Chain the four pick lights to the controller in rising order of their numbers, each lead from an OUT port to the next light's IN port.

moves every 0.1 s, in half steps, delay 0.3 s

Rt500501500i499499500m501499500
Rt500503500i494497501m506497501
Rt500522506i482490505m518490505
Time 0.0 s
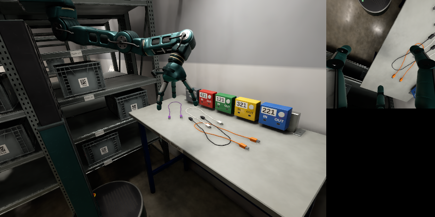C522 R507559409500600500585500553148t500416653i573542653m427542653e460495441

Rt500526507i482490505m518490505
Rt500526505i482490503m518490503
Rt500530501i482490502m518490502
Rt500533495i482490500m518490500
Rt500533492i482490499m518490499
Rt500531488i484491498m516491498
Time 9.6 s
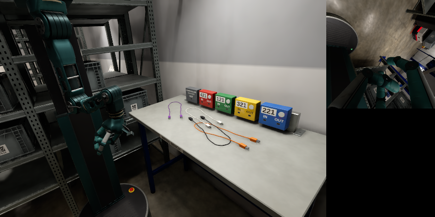C522 R427598390448577462438436456038t500530607i522513652m478513652e390558433

B539502571
B541503575
B543503580
B544503582
R500500503 B545504583
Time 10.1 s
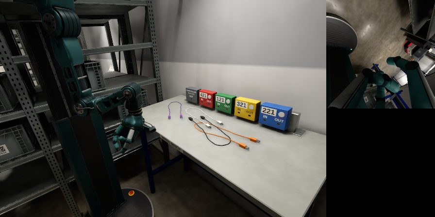C522 R449598390457577452448436444038t500530607i522513652m478513652e403558425

B546504587
B547504586
B548504586
B548504587
B547504587
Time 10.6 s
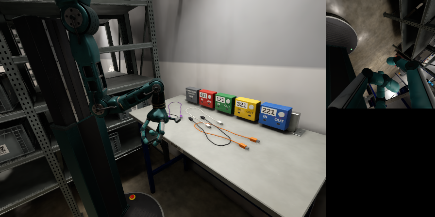C522 R483598399475577441470436430037t500530607i522513652m478513652e431558417

R501500502 B546504585
B545504582
B544504579
B541504576
B539503572
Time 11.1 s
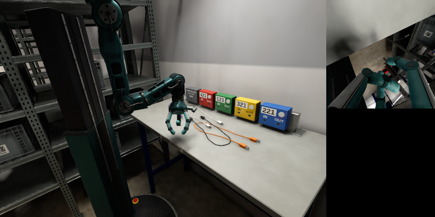C522 R512598418494577436493436424038t500530607i522513652m478513652e457558419

B537503567
B534503562
B531503558
B528502550
B525502543
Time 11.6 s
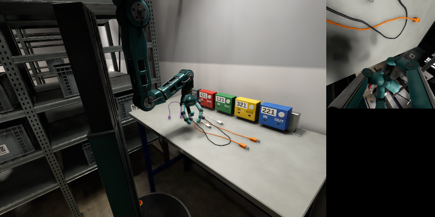C522 R531598440512576437514436425038t500530607i522513652m478513652e476558426

B522502537
R498500498 B518501532
B514501524
B509501518
R498498498 B506501512
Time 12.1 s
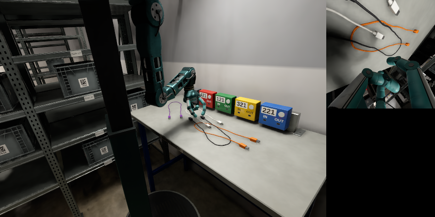C522 R539598457523576440526436428037t500530607i522513652m478513652e487558433

hold
hold
hold
hold
hold
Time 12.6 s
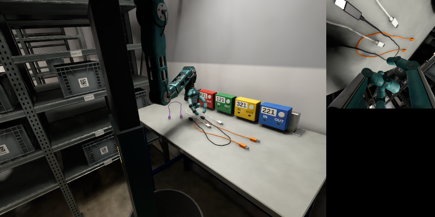C522 R541598461525576441529436429037t500530607i522513652m478513652e490558435

hold
hold
hold
hold
R511516497500502500500 B500500500
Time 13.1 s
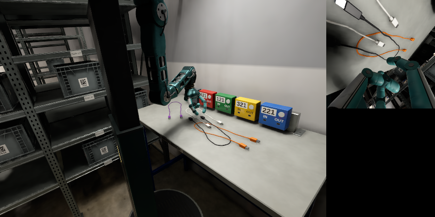C522 R541598461525576441529436429038t500530607i522513652m478513652e490558435

R525534492500504500500
R533544490500506500500
R535544492500506500500
R533544492500506500500
R529544491
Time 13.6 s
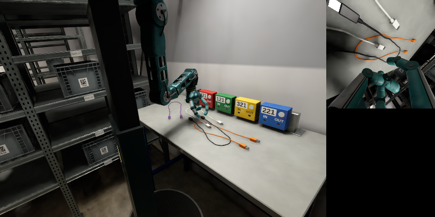C522 R545604460523576440528435429038t500530607i522513652m478513652e491558436

R518540492502502500500
R509536496
R502530499
R500526498500500498500
R500516498
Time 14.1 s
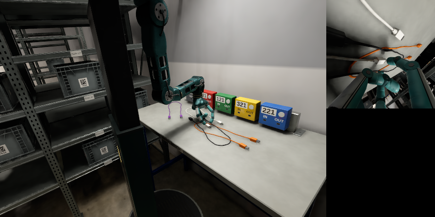C522 R551615458521577439526436428037t500530607i522513652m478513652e493558438

hold
hold
hold
R496498499
R495498497500498500500
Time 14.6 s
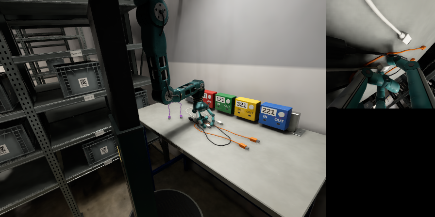C522 R551619458521577439525436428038t500530607i522513652m478513652e493558438

hold
hold
hold
R500500500i493496500m507496500
Ri488493496m512493496
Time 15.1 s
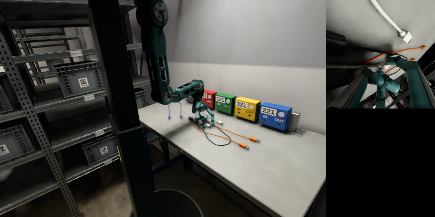C522 R551618457522577440526436428038t500530607i522513652m478513652e492558437

Ri485491492m515491492
Ri485491492m515491492
Ri485492491m515492491
Ri485492491m515492491
hold
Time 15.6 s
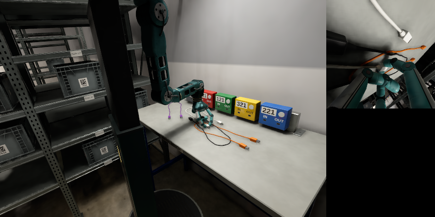C522 R551618457522577439526436428024t500530607i514508649m486508650e492558437

hold
Rt500500499
Rt500500498
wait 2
R499472504500496500500
R494444515500490500500
R485440546500468500500
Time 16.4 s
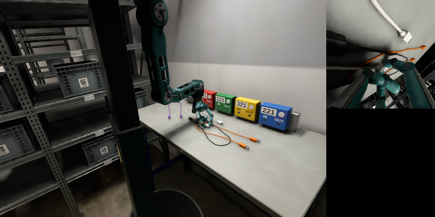C522 R550618457522577439526436428024t500530605i513508649m486508649e492558437

R475454576500444500500
R467472599500428502500
R465486607500420502500
R467492609500418500500
R469494610500418500500
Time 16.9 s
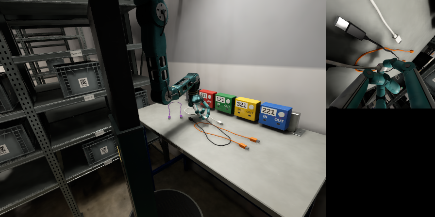C522 R547607469538577449545436438024t500529605i513508649m486508649e492558437

R469494610500420502500
R467494609500420502500
R469492610502418500500
R469492608502418500500
R472492604500420502500
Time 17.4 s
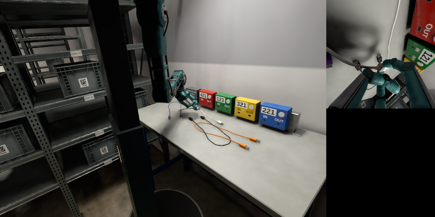C522 R539605498563576487575435485024t500530605i513508649m486508649e493558443

R473492599500426502500
R478494579500440500500
R484496556502458500500
R493498529502478500500
hold
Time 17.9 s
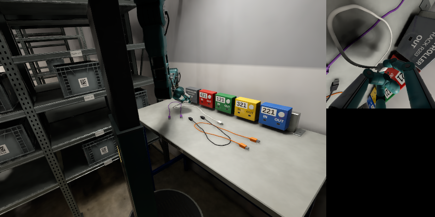C522 R531603526557577530568436536024t500529605i513508649m486508649e495557453

hold
hold
hold
R506508516
R510516533500502500500
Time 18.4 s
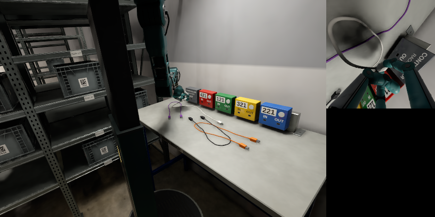C522 R530602532552576538562435545024t500530605i513508649m486508649e495556454

R514520543500502498500
R514520543500502498500
R515516539502502499500
R514512534502502499500
R514510526
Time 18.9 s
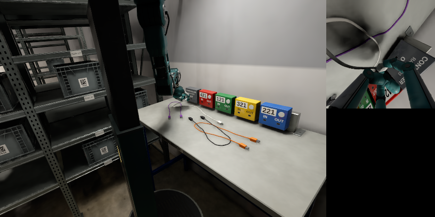C522 R532606538553576538562435544024t500529605i513508649m486508649e497554461

R516506520500502500500
R517502515
R516500512
R516500512
R514500510
